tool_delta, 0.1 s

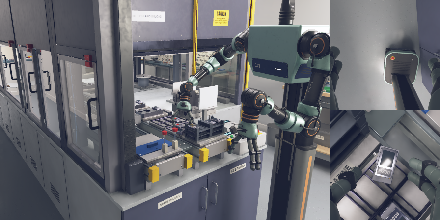R 102 584 1633, -14 90 -42, -99 -10 12, 69, tips 0 -44 145, 12 43 146, -12 42 146. L 296 488 988, -12 99 -6, -41 0 91, 126, tips 0 75 145, 12 -74 147, -12 -74 147. Base. Camera 798, 0 29 96, 100 0 0

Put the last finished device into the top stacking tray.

R502500499506495482501t500500500i500500500m500500500 L500500500 B500500500
